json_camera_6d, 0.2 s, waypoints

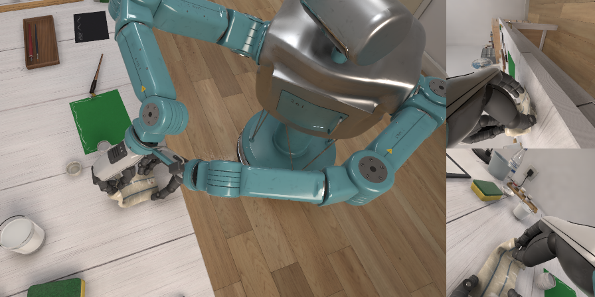R -233 83 662, -19 55 82, -91 22 -35, 0, tips 15 42 123, 21 56 125, 4 54 124. L -172 82 712, -72 56 41, 42 82 -38, 53, tips 15 -13 124, 21 -81 126, 4 -81 125. Camera 1430, 7 -51 -86
{"right": {"position": [-0.233, 0.083, 0.662], "rotation": [0.374, 0.808, -0.455, -0.908, 0.221, -0.355], "gripper": 0.000, "thumb": [0.015, 0.042, 0.123], "index": [0.021, 0.056, 0.125], "middle": [0.004, 0.054, 0.124]}, "left": {"position": [-0.172, 0.082, 0.712], "rotation": [0.552, 0.100, 0.828, 0.423, 0.822, -0.381], "gripper": 0.053, "thumb": [0.015, -0.013, 0.124], "index": [0.021, -0.081, 0.126], "middle": [0.004, -0.081, 0.125]}}

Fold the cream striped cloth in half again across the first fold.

{"right": {"position": [-0.231, 0.082, 0.663], "rotation": [0.374, 0.809, -0.454, -0.907, 0.216, -0.362], "gripper": 0.000, "thumb": [0.016, 0.049, 0.120], "index": [0.020, 0.050, 0.123], "middle": [0.004, 0.053, 0.123]}, "left": {"position": [-0.172, 0.084, 0.713], "rotation": [0.554, 0.101, 0.827, 0.425, 0.820, -0.385], "gripper": 0.053, "thumb": [0.015, -0.013, 0.124], "index": [0.022, -0.080, 0.126], "middle": [0.004, -0.081, 0.125]}}
